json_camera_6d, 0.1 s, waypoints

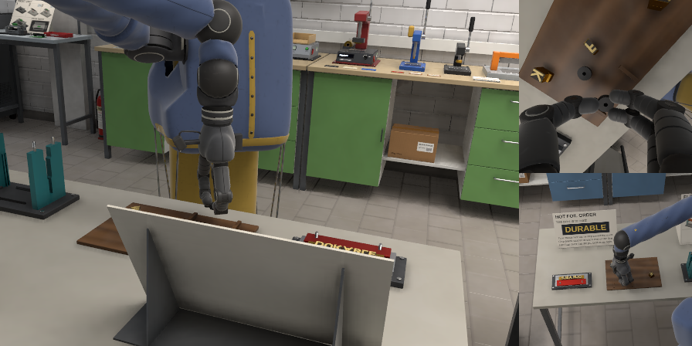R -88 70 1035, -4 94 34, -27 -34 90, 13, tips 0 -21 157, 15 15 160, -15 15 160. Base. Camera 1358, 4 -94 -35
{"arm": {"position": [-0.088, 0.070, 1.035], "rotation": [-0.961, 0.056, -0.272, -0.275, -0.337, 0.901], "gripper": 0.013, "thumb": [0.000, -0.021, 0.157], "index": [0.015, 0.015, 0.160], "middle": [-0.015, 0.015, 0.160]}, "base": [0.000, 0.000, 0.000]}

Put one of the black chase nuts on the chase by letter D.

{"arm": {"position": [-0.058, 0.074, 1.026], "rotation": [-0.683, 0.220, -0.697, -0.729, -0.265, 0.631], "gripper": 0.000, "thumb": [0.000, -0.015, 0.154], "index": [0.015, 0.009, 0.157], "middle": [-0.015, 0.008, 0.156]}, "base": [0.000, 0.000, -0.001]}
